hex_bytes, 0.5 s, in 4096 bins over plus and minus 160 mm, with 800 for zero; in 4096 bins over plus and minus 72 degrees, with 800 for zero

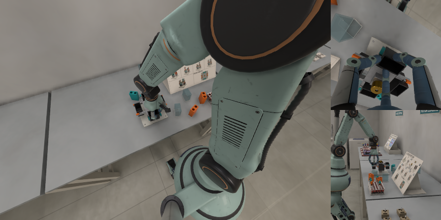R -52 550 302, 6 100 2, -92 6 -38, 33, tips 0 -21 144, 23 13 146, -23 13 146. Base. Camera 665, 0 87 50, 100 0 0

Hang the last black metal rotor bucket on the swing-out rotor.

802801826800800800DF2800800800800800800800800800800800800
